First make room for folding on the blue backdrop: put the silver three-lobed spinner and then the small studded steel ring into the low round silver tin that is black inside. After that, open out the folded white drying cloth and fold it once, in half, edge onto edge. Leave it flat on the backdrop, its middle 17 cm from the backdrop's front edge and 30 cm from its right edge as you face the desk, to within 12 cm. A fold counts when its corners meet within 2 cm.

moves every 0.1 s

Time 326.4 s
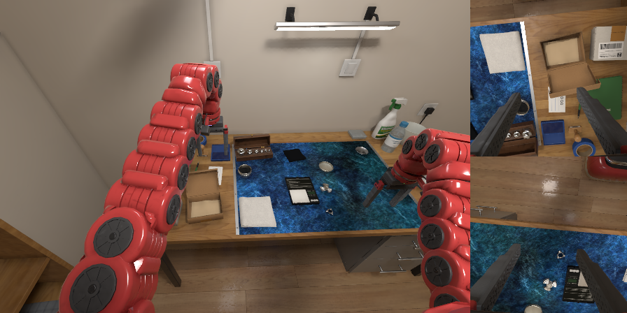C543 R622647347500600500400500495080e605585301 L482625385500600500400500495080e472557337

R499498499500500500462 L499499497
R498498506503501500500 L492498496501500500500e490510501
R496497517506502499500e501495502 L481497494e475516499
R495497528510504498500e501492502 L470496492502500500500e462516496
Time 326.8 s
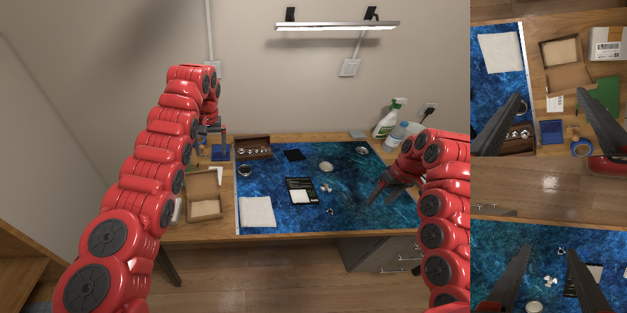C543 R621647350500600503400500497044e604585302 L479624385499600501400499495080e470560337

R493496534512505498500e500493503 L464495492502500499500e460507494
R493495543516506498500 L456493489503500499500e454500490
R492496552520507498500 L447491488503500499500e447496486
R491495561523508497500e483518511 L439490487504500500500e443494481
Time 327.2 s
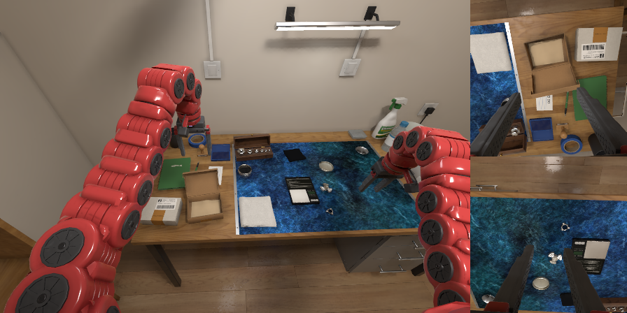C543 R619646365503598520400502504042e604583303 L465622382499600504400500495080e455563333

R490493565525509497500e476528515 L437490488504500500500e446494480
R489492565525509497500e468538521 L452493490e461495486
R491492565525509497500e463543526 L472495494
R493494564525509497500e462544528
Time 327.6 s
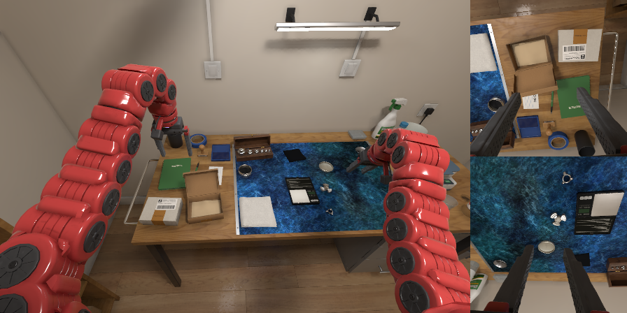C543 R616644386508589544401502514042e596593309 L451620379499600507400500495080e442562327

R493496564524510496500e464538526 L498499499
R493496563524510496500e472529519
R492492561524509496500 L500499498
R493493545519507497500
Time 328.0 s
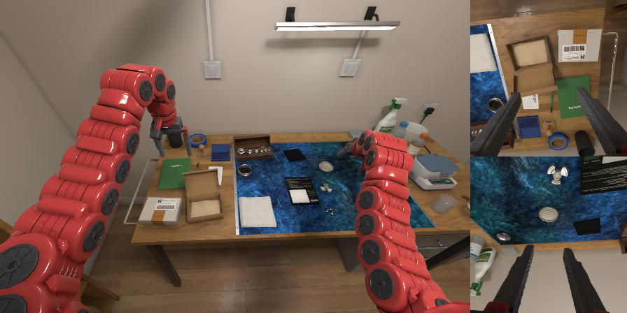C543 R614643406516576563403500524042e587602316 L451620379499600507400500495080e441562327

hold
R498497508
hold
R500498500
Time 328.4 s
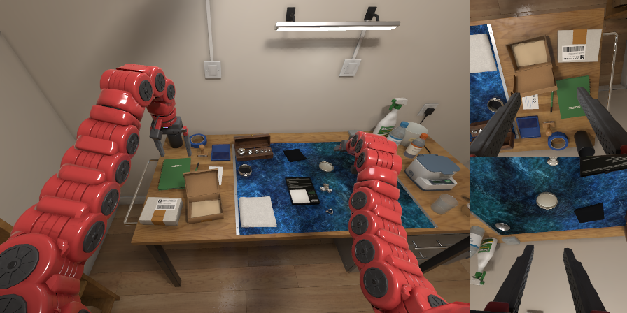C543 R613642411518571568404500527042e585605318 L451620379499600507400500495080e441562327

hold
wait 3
R500498498 L499498498
R500497497
L499498498
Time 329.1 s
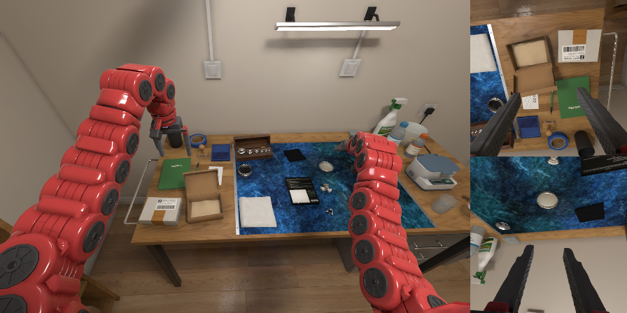C543 R613642411519571568404500527042e585605318 L451620379499600507400500495080e441562327

hold
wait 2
R499501499 L499502498
R499506499e501507502 L499507498e500506501
R499514499e501514502 L499514498e500513501
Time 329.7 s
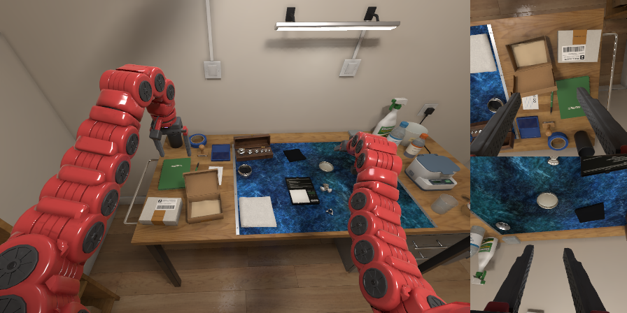C543 R613642411519571568404500527042e584605318 L451621379499600507400500495080e441562327

R499521499e501521502 L500521499e500520501
R500526499e501524501 L500526499e501524501
R500526499e501525501 L500527499e500525501
R500524499e501523501 L500524499e501524501
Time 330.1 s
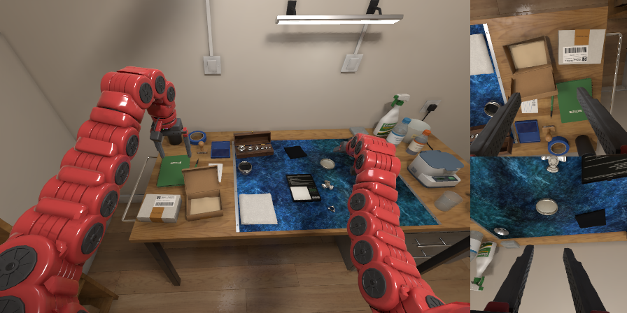C543 R613644411519571568404500527042e584606317 L451622379499600507400500495080e441563327

R499521499e501522501 L500522498e500522502
R499519499e501520501 L500519499e501521501
R499521499e501522501 L499522498e500522502
R499520499e502521501 L499521499e500521502
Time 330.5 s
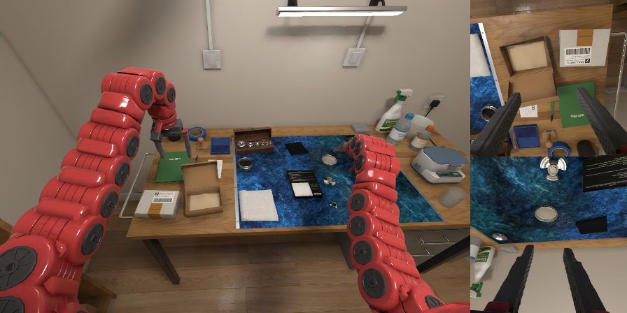C543 R613644411519571568404500527042e584607318 L451622379499600507400500495080e441564327

R499521499e502522501 L499522499e500522502
R499523499e501524501 L500523499e501523501
R500525498e501526501 L500525499e501526501
R500525498e501526501 L500525499e501526501
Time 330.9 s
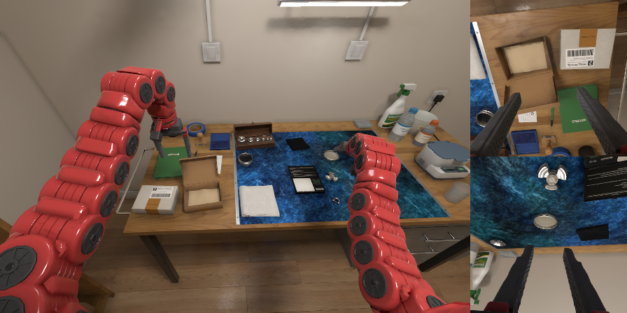C543 R613643411519571568404500527042e584606318 L451622379499600507400500495080e441562327

R500525499e501526501 L500526499e500526502
R500522499e501523501 L500522499e501523501
R499523499e501524501 L500524498e500524501
R499523499e501524501 L499523498e500524501
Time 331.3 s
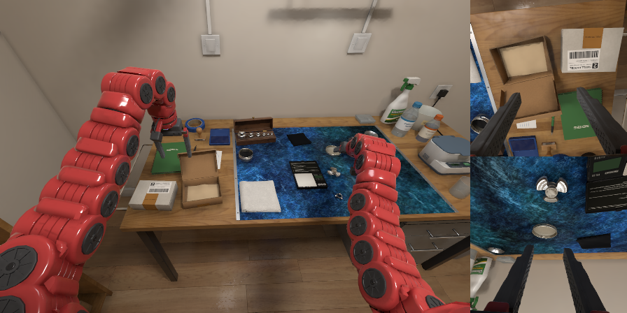C543 R613643411519571568404500527042e584606318 L451622379499600507400500495080e441563327

R499524499e501525501 L499525498e500525501
R500525499e501526501 L499525499e500526502
R500523499e501524501 L500523499e501524501
R500521499e501523501 L500521499e501522502
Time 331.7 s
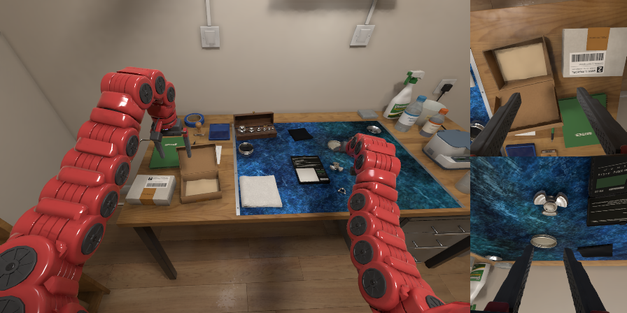C543 R613643411519571568404500527042e584607318 L451622379499600507400500495080e441564327

R499516499e502519502 L500517499e501519501
R499510499e502514502 L499512499
hold
L500501499
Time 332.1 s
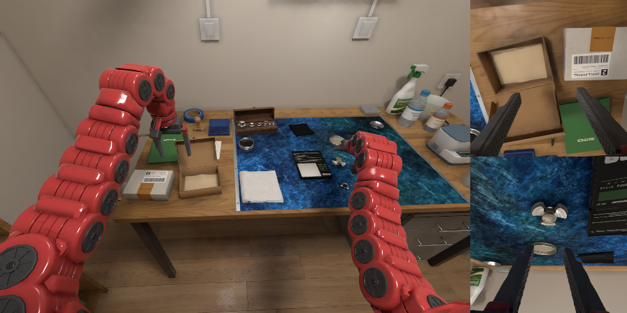C543 R613641411519571568404500527042e585605318 L451620379499600507400500495080e441561327

hold
hold
hold
R501512497
R501523496 L499499499
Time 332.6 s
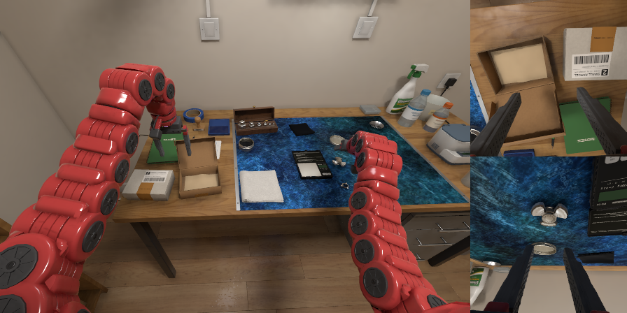C543 R613642411519571568404500527042e585605318 L451620379499600507400500495080e441561327

R502530495500499499500
R501528496
R500524497
R499520498500500500500
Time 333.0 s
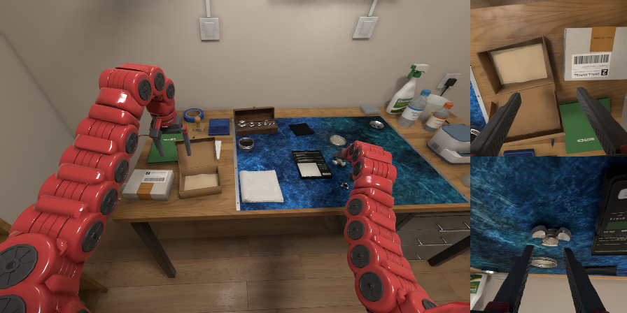C543 R614651410519571568403500526042e584611316 L451620379499600507400500495080e441561327

R499513499
hold
hold
R499502498499500500460
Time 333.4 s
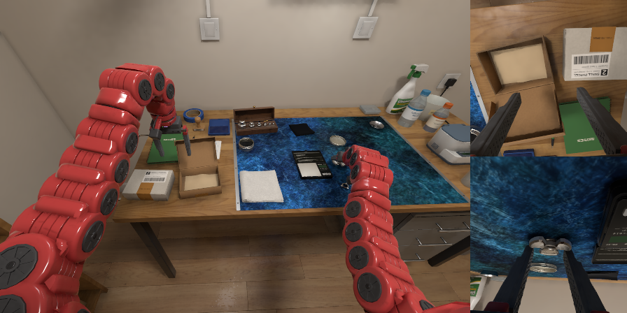C543 R614654410519570569403500526042e584613316 L451620379499600507400500495080e441561327

R499502498499500500460
R500502498499500500460
hold
hold
